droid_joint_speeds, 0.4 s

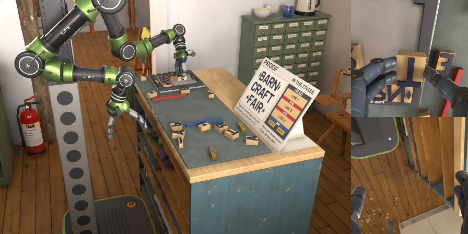R joints 10 -58 141 -2 -107 -4, 108 -228 95, 27 -3 -96, 96 -11 27, 126, tips 0 -75 146, 12 74 147, -12 74 147. L joints 21 12 89 40 -111 82, 510 316 84, 0 1 -100, 3 -100 -1, 34, tips 0 27 145, 12 -25 147, -12 -24 147. Torso joints 755. Base. Camera -92 -1599 876, 25 85 -47, 96 -29 -1

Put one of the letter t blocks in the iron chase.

[0.18, 0.00, 0.00, -0.07, 0.00, -0.19, 0.00, 0.000, 0.000, 0.000, 0.000, 0.000, 0.000, 0.000, 0.000, 0.000, -0.01, 0.00, 0.01, 0.00, 0.00, 0.01, 0.84, 0.000, 0.000, 0.000, 0.000, 0.000, 0.000, 0.000, 0.000, 0.000, 0.000, 0.000, 0.001, 0.001]
